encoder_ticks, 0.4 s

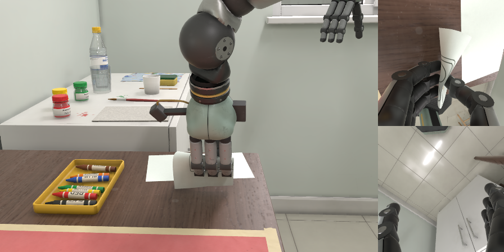R joints 133 -8 -122 69 -71 52 73, 558 51 1006, 0 0 -100, 0 100 0, 126, tips 0 -75 145, 23 74 147, 0 74 147, -23 74 147. L joints -24 112 -6 75 -50 44 -138, 462 641 822, 21 -28 -94, 60 -72 35, 0, tips 0 11 145, 23 -7 146, 0 -7 146, -23 -5 146. Torso joints 585. Camera 13 1084 1088, 73 -62 -29, -65 -76 -1
3556,1960,662,2834,1237,2644,2882,126,0,-75,145,23,74,147,0,74,147,-23,74,147,1780,3317,1983,2897,1477,2544,481,0,0,11,145,23,-7,146,0,-7,146,-23,-5,146,585

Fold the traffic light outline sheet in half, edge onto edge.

3556,1960,662,2834,1237,2644,2882,126,0,-75,145,23,74,147,0,74,147,-23,74,147,1851,3207,1962,2832,1510,2653,424,0,0,10,145,23,-7,146,0,-5,147,-23,-5,146,585
